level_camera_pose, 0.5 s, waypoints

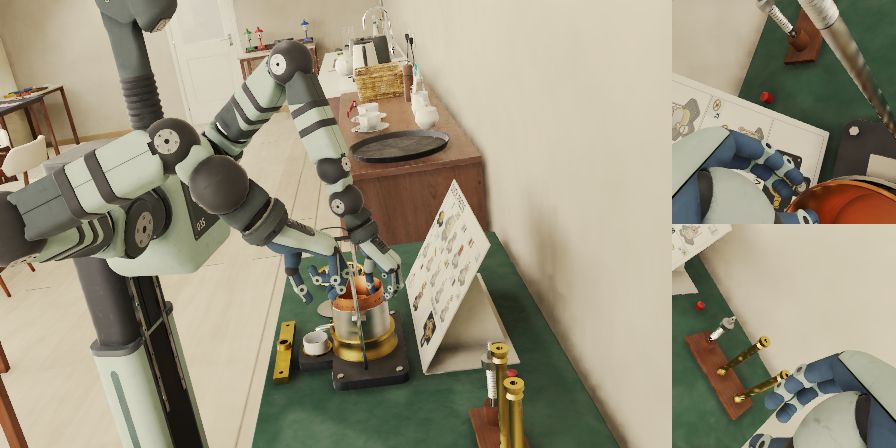R -81 379 778, 0 100 0, 98 0 21, 19, tips 13 23 104, 20 55 105, 5 55 105, -8 34 55. L -2 605 1204, -19 98 10, -84 -21 50, 19, tips 13 -24 105, 20 -55 105, 5 -55 105, -9 -34 55. Base. Camera 759, -5 34 94, 99 15 0
R480595445500600500598500521019t500500500i500500500m500500500r500500500 L500651551481598510416479550019t500500500i500500500m500500500r500500500 B500500500

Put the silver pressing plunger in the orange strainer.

L499642551481598510416479550018t500501500
